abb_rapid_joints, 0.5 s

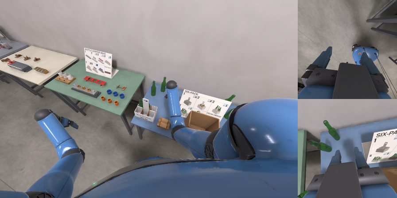R joints 12 18 94 -17 -74 24, 641 -397 317, 52 -39 -75, -60 -80 0, 45. L joints 31 27 78 0 -105 -31, 521 480 253, 0 0 -100, 0 -100 0, 94. Torso joints 831. Base. Head -16 54. Camera 101 -21 988, 57 -17 -80, -28 -96 0
T_ROB_R: MoveAbsJ [11.9,17.7,94.4,-16.8,-74.5,24.1], vmax, fine, tool0;
T_ROB_R: g_MoveTo 44.7;
T_ROB_L: MoveAbsJ [31.1,27.0,78.2,0.0,-105.2,-31.0], vmax, fine, tool0;
T_ROB_L: g_MoveTo 94.0;
Set_torso [831.0];
Set_base [0.0,0.0,0.0];
Set_head [-16.3,53.6];

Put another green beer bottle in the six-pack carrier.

T_ROB_R: MoveAbsJ [29.8,11.1,102.8,-0.6,-71.1,0.7], vmax, fine, tool0;
Set_base [-0.1,0.0,0.0];
